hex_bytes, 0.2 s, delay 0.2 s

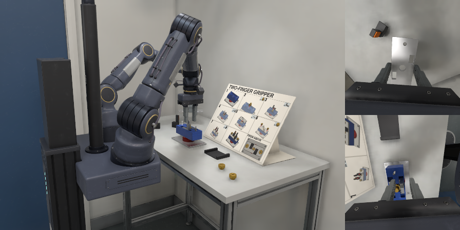R 83 349 1311, 0 100 0, -86 0 -51, 34. L 106 385 1679, 0 100 0, 4 0 100, 55. Base. Camera 1326, 0 24 97, 100 0 0

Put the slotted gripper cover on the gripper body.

A9F88A8798027FA7CE91D7A755876F7F97FD9E8962800800800
